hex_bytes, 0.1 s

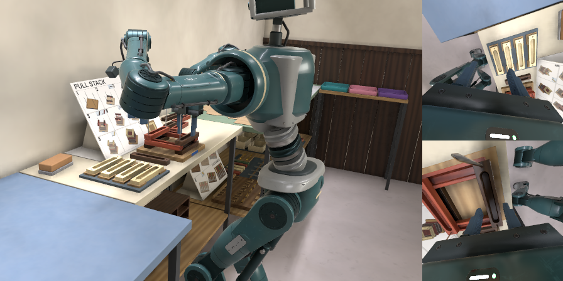R -69 400 1354, 0 100 1, 92 1 -39, 45. L -193 268 1027, 0 100 0, -61 0 79, 66. Base. Camera 493, 2 30 95, 100 -6 0

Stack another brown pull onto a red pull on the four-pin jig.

84680172D80080080097F80080080080080080066D800800800
